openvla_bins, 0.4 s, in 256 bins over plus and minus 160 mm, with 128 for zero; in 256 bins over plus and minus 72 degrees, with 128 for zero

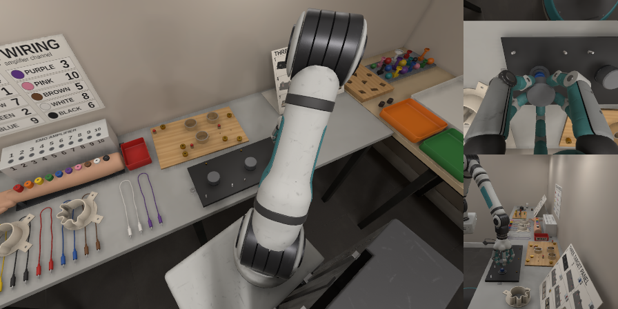R 223 -55 946, 0 59 81, -87 -39 28, 43, tips 0 -29 146, 28 -9 145, 18 24 146, -17 23 146, -28 -9 146. Base. Head -37 54. Camera 816, 0 -59 -80

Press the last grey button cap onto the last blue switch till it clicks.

132 144 146 128 128 128 45 128 128 128 128 128 128 128 128 128 128 128 128 128 128 128 128 128 128 128 128
